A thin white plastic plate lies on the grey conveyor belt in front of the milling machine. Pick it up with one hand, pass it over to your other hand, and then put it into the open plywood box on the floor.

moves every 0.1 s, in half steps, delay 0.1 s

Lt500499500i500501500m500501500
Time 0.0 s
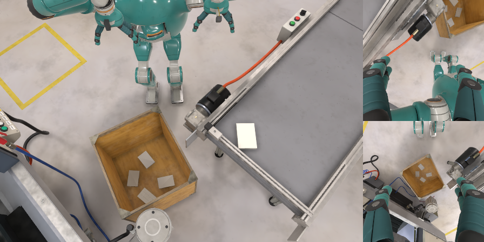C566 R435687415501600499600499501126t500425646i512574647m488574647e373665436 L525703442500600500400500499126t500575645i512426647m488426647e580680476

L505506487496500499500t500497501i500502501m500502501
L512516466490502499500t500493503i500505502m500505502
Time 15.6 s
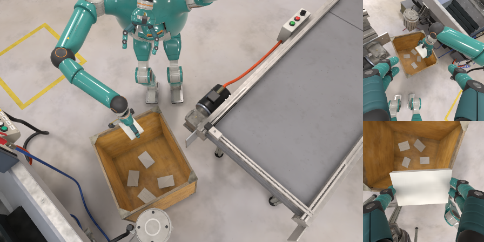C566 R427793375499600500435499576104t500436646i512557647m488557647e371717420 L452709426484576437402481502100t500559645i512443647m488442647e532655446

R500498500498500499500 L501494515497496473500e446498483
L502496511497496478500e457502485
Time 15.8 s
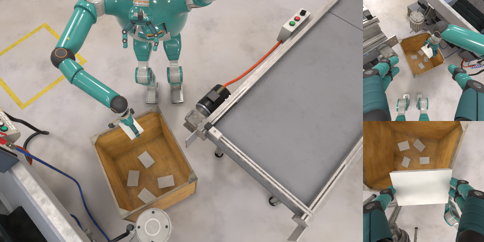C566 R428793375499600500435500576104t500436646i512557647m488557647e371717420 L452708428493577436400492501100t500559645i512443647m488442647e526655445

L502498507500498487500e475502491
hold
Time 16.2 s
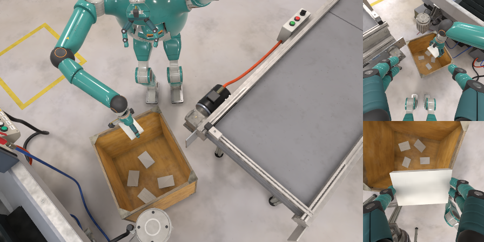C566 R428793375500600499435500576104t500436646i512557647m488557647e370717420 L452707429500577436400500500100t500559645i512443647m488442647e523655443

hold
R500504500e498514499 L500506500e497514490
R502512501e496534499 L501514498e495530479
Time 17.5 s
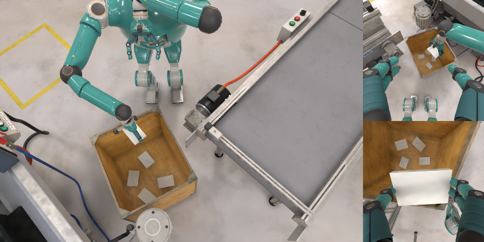C566 R427815375499600500435499576104t500436646i512557647m488557647e367749418 L452728428500577436400499500100t500559645i512443647m488442647e518685430

R500546500e494558494 L498548499e488556479
R500542500e494554494 L498542499e489552482
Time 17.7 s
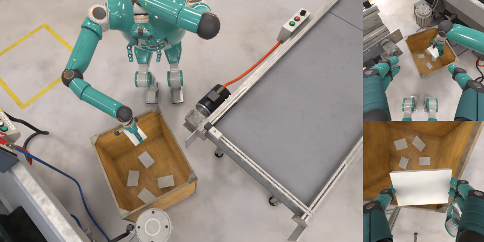C566 R428820375499600500435499576104t500436646i512557647m488557647e367755417 L452734428500577436400499500100t500559645i512443647m488442647e516691427

R501540498e494552492 L500540500e491550484
R500544500e494556492 L502544501502500501500e489554482
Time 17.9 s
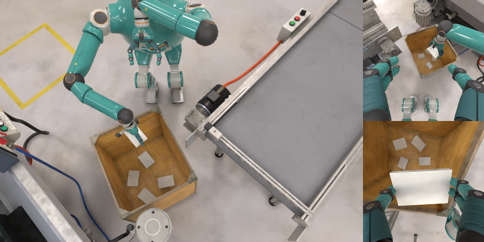C566 R428825375499600500435499576104t500436646i512557647m488557647e366761416 L452738428500577436400499499100t500559645i512443647m488442647e515697426

R500542500e494554492 L501544498e489552482
R500538500503500499500e494550492 L501540498e488546485
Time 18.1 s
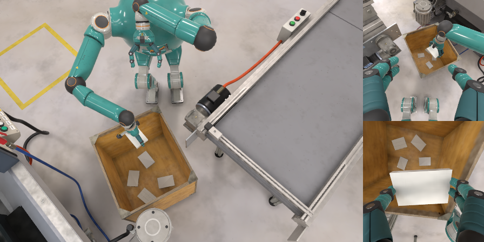C566 R428830375499600500435499576104t500436646i512557647m488557647e365767416 L452743428500577437400499500100t500559645i512443647m488442647e514703423

R500536500e494550492 L500536500e488544487
R500536500e495550490 L500538500e489542488
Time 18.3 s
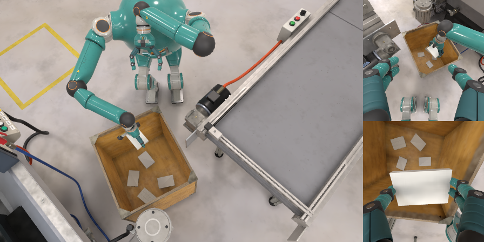C566 R427834375500600501435499576104t500436646i512557647m488557647e365773415 L453747428500577436400499499100t500559645i512443647m488442647e513708422

R501536498e495550490 L500538500e491540490
R501534498e495550490 L500536500e491538490
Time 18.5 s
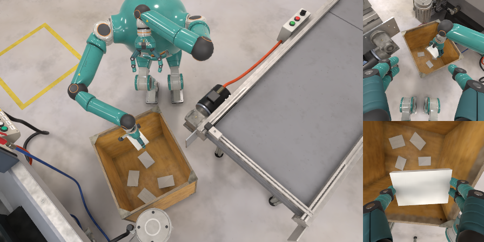C566 R427838375500600501435499576104t500436646i512557647m488557647e364778414 L452752428500577437400499500100t500559645i512443647m488442647e512712421

R500536500e493550489 L500536500e492536493
R500540500e493552489 L500542500e492536493
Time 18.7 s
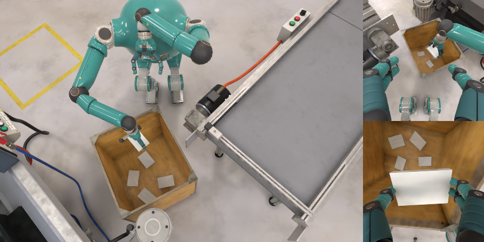C566 R428842375500600501435499576104t500436646i512557647m488557647e364784413 L452756428500577437400499499100t500559645i512443647m488442647e511716420

R500538500e495552490 L500540500e492536493
R500536500e494550492 L501538498e494536492
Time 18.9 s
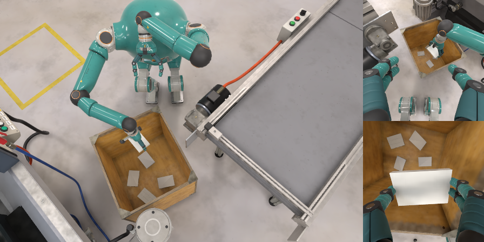C566 R428846375500600501435499576104t500436646i512557647m488557647e363790412 L452760428500577437400499500100t500559645i512443647m488442647e511720419

R502536501e494550492 L499542496e495540490
R500538500497500501500e494550492 L501546492503500499500e496546486
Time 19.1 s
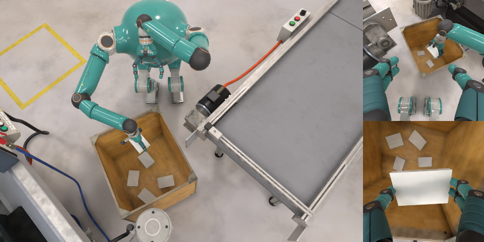C566 R428850375500600501435499576104t500436646i512557647m488557647e362795411 L452764428500577436400499499100t500559645i512443647m488442647e510724418

R500538500e494548492 L500546487e499548485
R500536500500500500500e496548492 L500544487504500499500e501546485
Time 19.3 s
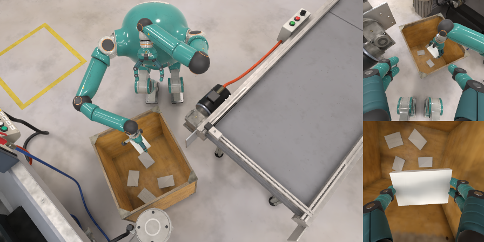C566 R427855375499600500435499576104t500436646i512557647m488557647e362800410 L452770427500578437400500499100t500559645i512443647m488442647e510730416

R500534500e496546494 L500540489e500542487
R500536500e498544495 L501536492e500538489
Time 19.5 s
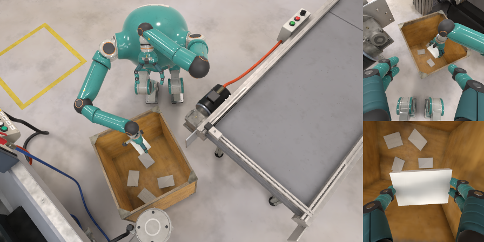C566 R428859375500600500435500576104t500436646i512557647m488557647e361806409 L452774425500579438400500499100t500559645i512443647m488442647e510734415

R500534500e497542497 L500528494e501532492
R500528500e499538497 L499520496e501524496
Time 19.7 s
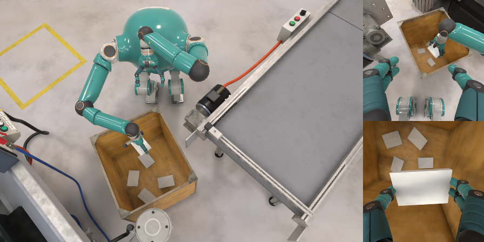C566 R427864375499600500435499576104t500436646i512557647m488557647e361810409 L453779424500579439400500499100t500559645i512443647m488442647e510738414

R500520500498500499500e498530499 L501512498e500516500
R502514501e499522502 L500508500e500510500
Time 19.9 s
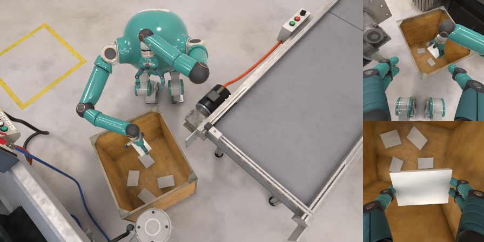C566 R427866375500600500435500576104t500436646i512557647m488557647e361814408 L452780424500579439400500499100t500559645i512443647m488442647e510740414

R501508503
hold
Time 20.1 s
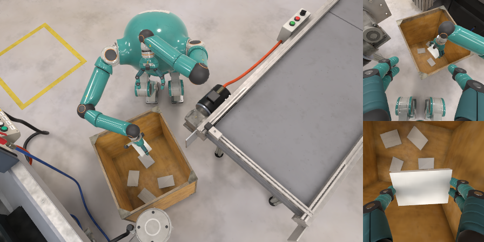C566 R428867375500600500435500576104t500436646i512557647m488557647e361815409 L452781424500579438400500499100t500559645i512443647m488442647e510740414

hold
hold
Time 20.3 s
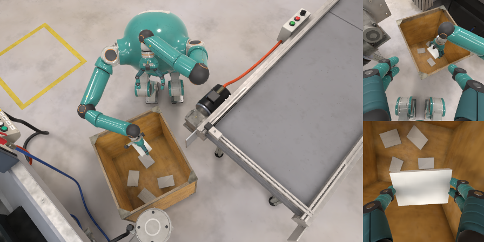C566 R428867375500600500435500576104t500436646i512557647m488557647e361815409 L452781424500579438400500499100t500559645i512443647m488442647e510740414

Re499490497
Re494466492
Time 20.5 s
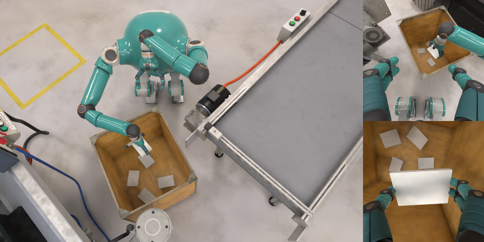C566 R428867375500600500435500576104t500436646i512557647m488557647e361814409 L452781424500579438400500499100t500559645i512443647m488442647e510740414

Re494446487
Re496444488
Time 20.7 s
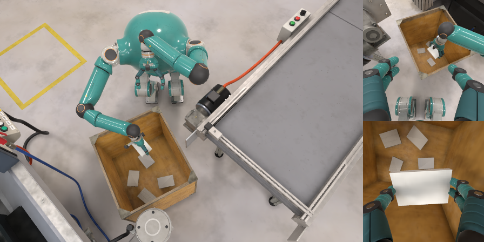C566 R428867375500600500435500576104t500436646i512557647m488557647e360809407 L452781424500579438400500499100t500559645i512443647m488442647e510740414

R498500499e500446489
Re501442490
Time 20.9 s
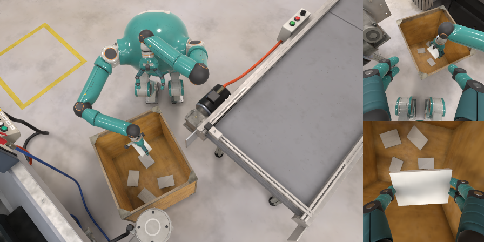C566 R428867375500600500435500576104t500436646i512557647m488557647e360803406 L452781424500579439400500499100t500559645i512443647m488442647e510740414

R498498499e505446491
Re505444493
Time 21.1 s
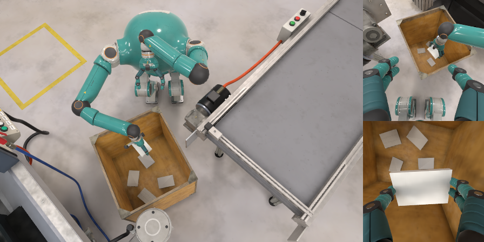C566 R428867375500600500435500576104t500436646i512557647m488557647e360797405 L452781424500579438400500499100t500559645i512443647m488442647e510740414

Re511444491
R498498499e513446494
